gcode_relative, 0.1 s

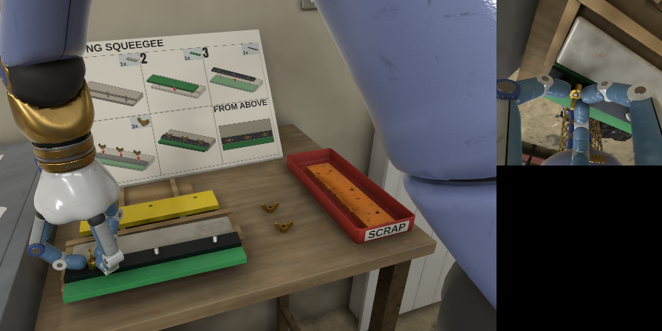R 471 134 52, 0 1 -100, -31 -95 -1, 12, tips 0 -19 132, 7 6 131, -10 9 131. Base. Camera 57 170 381, 74 -49 -46, -57 -82 -2

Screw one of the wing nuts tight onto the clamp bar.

G91 G1 X0.1 Y-1.6 Z3.7 A0.0 B0.0 C1.3 S31.5
M100 (thumb) 0.0 -5.0 0.0
M100 (index) 7.5 3.3 1.1
M100 (middle) -5.8 2.2 1.0
